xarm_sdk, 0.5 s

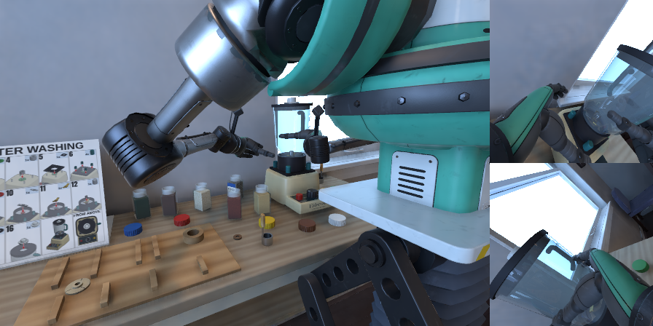R 506 -121 234, 98 17 0, 17 -98 0, 96, tips 15 -21 119, 21 106 124, 4 107 124, -12 106 122, -28 105 101. L 533 -17 176, -16 -89 -43, -98 18 0, 96, tips 15 26 115, 21 -119 116, 3 -119 118, -13 -120 114, -28 -116 93. Base. Camera -214 372 343, 90 -36 -24, -38 -92 -3
right.set_servo_cartesian([506.4, -120.8, 234.1, -0.1, -89.8, -169.8])
right.set_gripper_position(850)
right.move_thumb(14.6, -20.8, 119.0)
right.move_index(21.3, 106.4, 123.9)
right.move_middle(4.2, 107.1, 124.2)
right.move_ring(-12.0, 106.2, 122.1)
right.move_little(-28.0, 105.2, 101.0)
left.set_servo_cartesian([533.2, -17.3, 175.8, -179.6, -64.5, -100.8])
left.set_gripper_position(850)
left.move_thumb(15.3, 25.6, 115.1)
left.move_index(20.9, -118.6, 116.0)
left.move_middle(3.4, -118.9, 117.5)
left.move_ring(-12.8, -119.6, 113.6)
left.move_little(-27.8, -116.1, 93.2)
base.move(0.0, 0.0, 0.0)

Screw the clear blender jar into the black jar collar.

right.set_servo_cartesian([506.9, -118.0, 233.7, 165.8, -89.8, 19.7])
right.move_thumb(12.6, 2.2, 124.0)
right.move_index(21.0, 84.0, 127.6)
right.move_middle(4.2, 97.1, 125.1)
right.move_ring(-12.3, 99.4, 123.6)
left.set_servo_cartesian([533.1, -4.3, 178.3, -180.1, -63.9, -99.8])
left.move_thumb(15.3, 25.8, 115.0)
left.move_index(20.9, -118.7, 116.7)
left.move_middle(3.4, -119.0, 117.5)
left.move_ring(-12.7, -119.4, 113.5)
left.move_little(-27.9, -116.1, 93.3)
